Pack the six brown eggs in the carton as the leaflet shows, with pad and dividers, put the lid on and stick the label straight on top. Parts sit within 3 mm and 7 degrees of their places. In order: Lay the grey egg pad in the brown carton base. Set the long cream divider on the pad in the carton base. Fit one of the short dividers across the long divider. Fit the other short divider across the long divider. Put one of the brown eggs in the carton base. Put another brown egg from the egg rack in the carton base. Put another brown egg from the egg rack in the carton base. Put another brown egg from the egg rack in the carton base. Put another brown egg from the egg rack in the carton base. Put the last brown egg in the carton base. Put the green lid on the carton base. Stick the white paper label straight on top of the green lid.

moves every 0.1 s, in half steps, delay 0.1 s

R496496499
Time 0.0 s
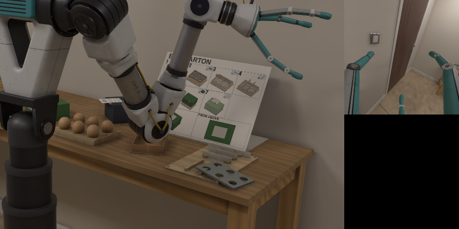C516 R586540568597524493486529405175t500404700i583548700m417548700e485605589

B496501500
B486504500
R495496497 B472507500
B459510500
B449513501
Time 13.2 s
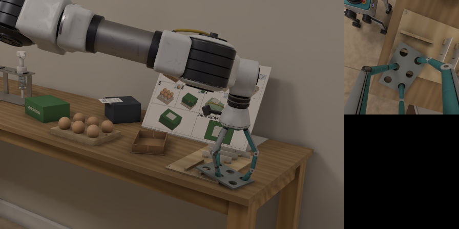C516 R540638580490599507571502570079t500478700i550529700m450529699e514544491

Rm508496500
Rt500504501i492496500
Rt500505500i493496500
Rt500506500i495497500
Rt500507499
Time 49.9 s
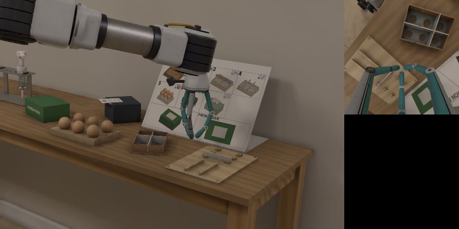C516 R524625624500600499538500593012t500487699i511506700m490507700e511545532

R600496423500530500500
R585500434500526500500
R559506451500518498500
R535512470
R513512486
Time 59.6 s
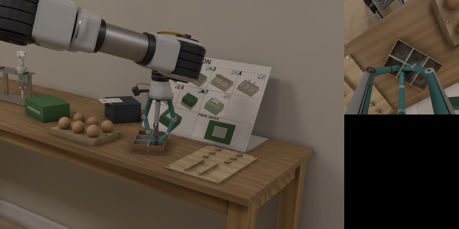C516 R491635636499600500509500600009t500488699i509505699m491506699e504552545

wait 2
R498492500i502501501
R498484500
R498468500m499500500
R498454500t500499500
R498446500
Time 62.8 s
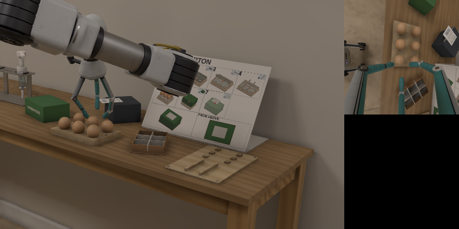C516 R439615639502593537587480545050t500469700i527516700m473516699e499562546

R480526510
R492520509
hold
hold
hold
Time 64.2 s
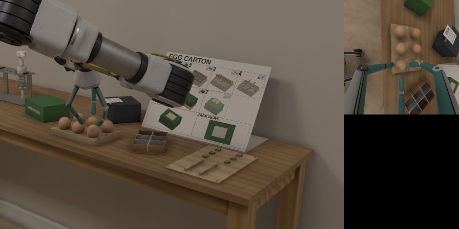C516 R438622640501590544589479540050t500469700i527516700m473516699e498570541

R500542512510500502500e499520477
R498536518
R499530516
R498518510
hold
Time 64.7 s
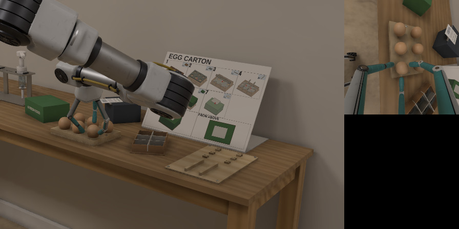C516 R438629643500587549590478539050t500469700i527516700m473516699e497573539

R498502502
hold
hold
hold
Rt500505500i495497500m504498500
hold
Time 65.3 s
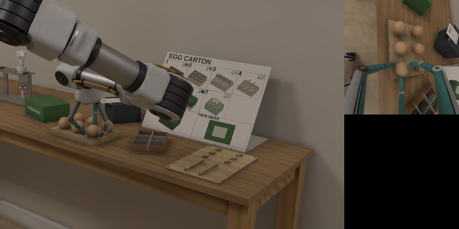C516 R438630643500587549590478539048t500469700i526515700m473515699e497573539

Rt500506500i495497500m504498500
Rt500505500i495497500m504497500
Rt500505500i499500500m504497500
Rt500505500m504497500
Rt500502499i495497498m503499499
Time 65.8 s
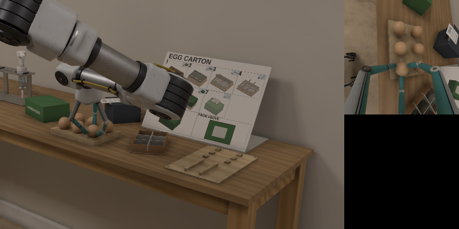C516 R438630643500587549590478539037t500477700i523514700m478513700e497573539

Rt500506498i489493497m508496498
Rt500507497i487492496m510494496
hold
Rt500507498m510494497
hold
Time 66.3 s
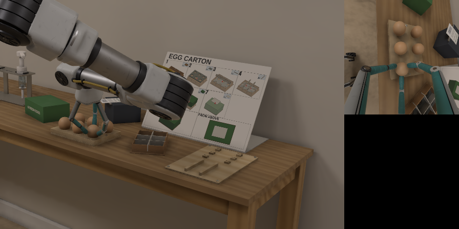C516 R438630643500587549590478539035t500478699i521512700m479512699e497573539

hold
R496484499
R496468499
R496436499
R500412500e515458515
R518404504498506500500e519448516
R542412507494514501500t500509498i486493496m512494496
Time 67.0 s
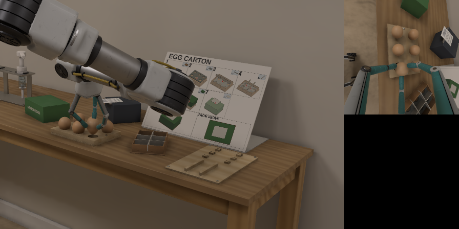C516 R438621643500587549590478539035t500478699i521512700m479512699e499568541

R577440512489526504500t500510498i485492496m514493496
R609464518485536505500t500510497i484491495
R632484523482542507500m515493495
R640492525482546507500e515470497
R644494526485548505500e512470502
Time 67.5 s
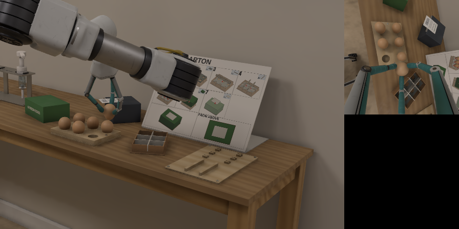C516 R454612646505590543595483525034t500478699i521512700m479512699e502562541

R644494526485550503500e506474509
R638498525488548500500t500508498i486493496m512494497e501478513
R626504524488544500500t500507498i488494496m511494497e499482514
R596520520492532498500t500508498i486493496m512494497
R566532516494522499500t500509498i485492495m514493496
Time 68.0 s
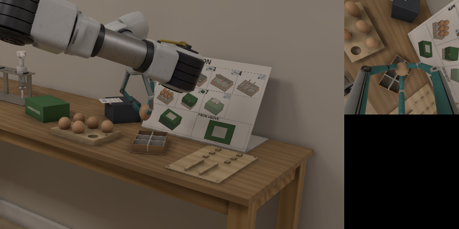C516 R484613650515595529599486492034t500478699i521512700m479513699e503557544

R536540512t500510498i484491495m515492496
R517540508m515492495
R505528503500502498500
hold
R498504500
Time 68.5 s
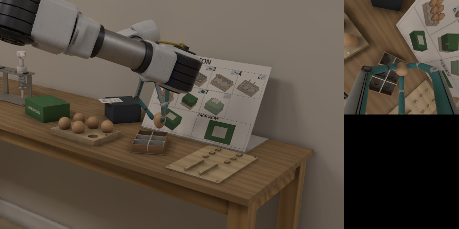C516 R492620652517595526598486485034t500478699i521512700m479512699e501559545

hold
hold
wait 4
R500506502
R502516502500502500500
R502530502
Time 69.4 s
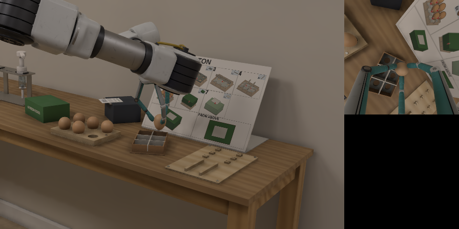C516 R492621653518595526598486485034t500478699i521512700m479512699e501560545

R502536502
R500540502t500508498i486493496m512494496
R500538502t500506498i488494496m510495497
R498532502
R500522502i489494497
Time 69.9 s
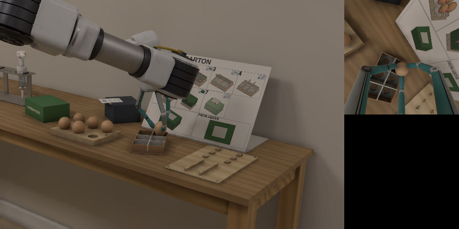C516 R492629653518595526598486484034t500478699i521512700m479512699e499563545

hold
hold
hold
Rt500505499i491496498m508497498
Rt500502499i497499499m503499499
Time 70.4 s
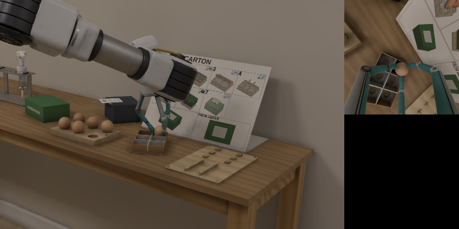C516 R493631654518595526598486484035t500478699i521512700m479512699e499564545

Rt500499500i501500500m499500500
Rt500498500i501500500m499500500
Rt500498500i501501500m498501500
Rt500497500i502501500m498501500
Rt500496500i503502500m497502500
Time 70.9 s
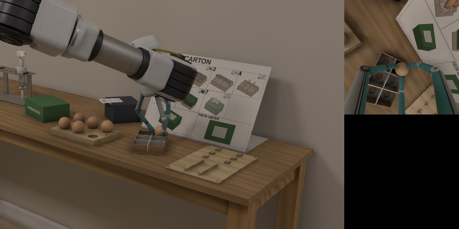C516 R493631653518595526598486484040t500475699i524514700m477514699e499564545

Rt500497500
hold
Rm497501500
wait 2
R495486495m497501501
R493472492
R490448488e514478493
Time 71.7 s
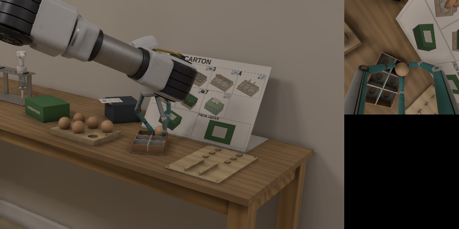C516 R492630653518595526598486484046t500472699i526515700m474515699e499563545

R486430487t500499501m501499500e516470493
R477418485502496500500t500498501e518466493
R460418486502492500500
R428438483504482499500
R393462482506472499500
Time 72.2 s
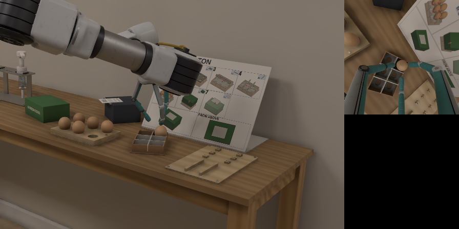C516 R489617651517595527598486487047t500471700i526515700m474515699e502558544

R369486481508466500500
R357496480510462500500e494518499
R353500480511462498500e491520502
R351500479511460498500e488520508
R351502479513460497500e483524511
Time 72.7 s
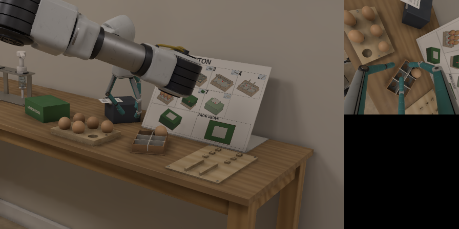C516 R463614648511592536598485509047t500471700i526515700m474515699e501562544

R351502479513460497500
R351502479513462497500
R357504480513464495500
R376508487513470497500
R403516494511476496500e476524517
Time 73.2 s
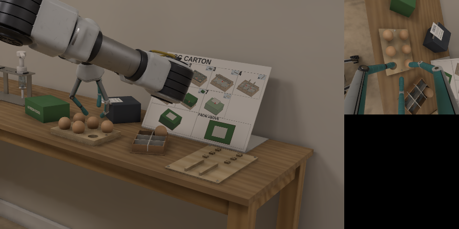C516 R434615645503589546593480532047t500471700i526515700m474515699e495568549

R440522504
R469524510
R486520507500496500500
R495510505
hold
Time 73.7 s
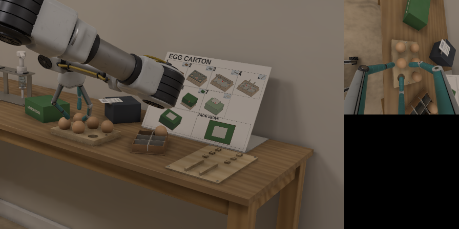C516 R425619646500587550589478539047t500471700i526515700m474515699e492570551

hold
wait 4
R497506504
R496514509
R497528516500500498500
R496536522
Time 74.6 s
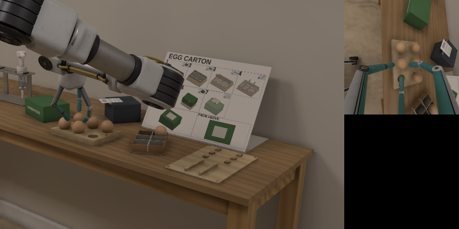C516 R424621647500587549589478539047t500471700i526515700m474515699e491571551

R497540524
R497538524
R498534520
R497528516
hold
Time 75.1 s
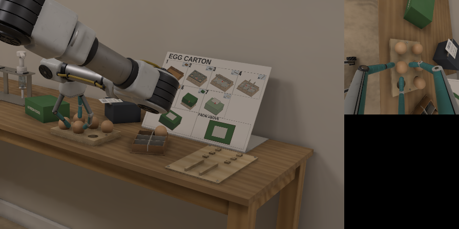C516 R424628651501587549589477539047t500471700i526515700m474515699e488575552

R497508505
hold
hold
hold
Rt500503500i497498500m503499500
Rt500505500i495497500m504498500
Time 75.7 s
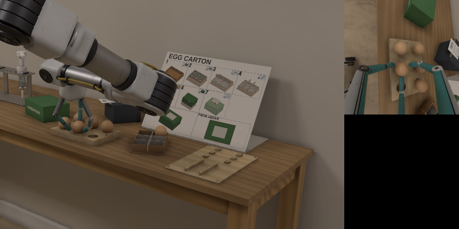C516 R424630652500587550589477539047t500471700i526515700m474515699e488575552

Rt500505500m504498500
Rt500505500i495497500m504498500
Rt500505500i499499499m501500500
Rt500505500
Rt500503499i494496498m505497499
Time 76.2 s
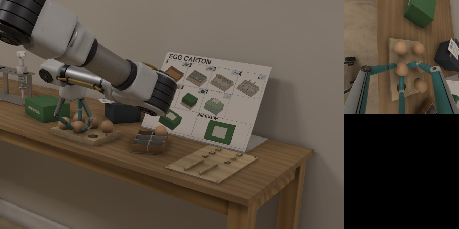C516 R424630652500587550589477539037t500477700i523513700m477513700e488575552

Rt500506498i487493497m511493497
Rt500510496i482490495m516490495
hold
Ri484491495m515493495
hold
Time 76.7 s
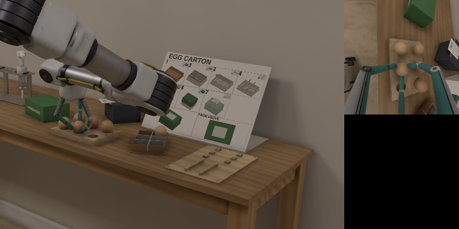C516 R424630652500587550589477539034t500479699i521513700m478512699e488575552

hold
R498486500i484492495e508490502
R498472500e509484504
R498444500e512472511
R498422500t500506499i488494497m511495497e514464513
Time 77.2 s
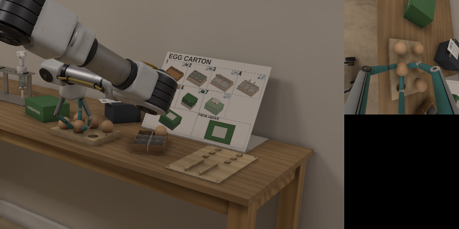C516 R424628652500587550589477539034t500479699i521512700m479512699e489573553

R506410499500504500500e516458513
R522410501498508502500t500507498i487493496m512494496e518454512
R553432501493518503500t500509498i485493496m514494496e525460499
R585456501489528506500t500510497i483492495m515493495e530466486
R612478501485536505500e531472478
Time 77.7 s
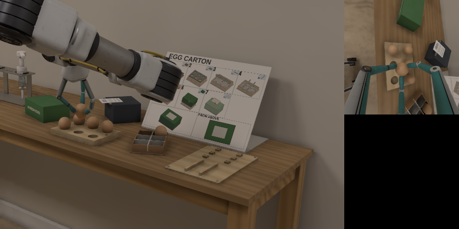C516 R429613653502588548591479535034t500479699i522512700m479512699e492566555

R626488502484540507500e530476474
R630494503485542505500e526478475
R632494503485544503500e523478478
R633494501485546501500e520478482
R631496501487546501500e517480485
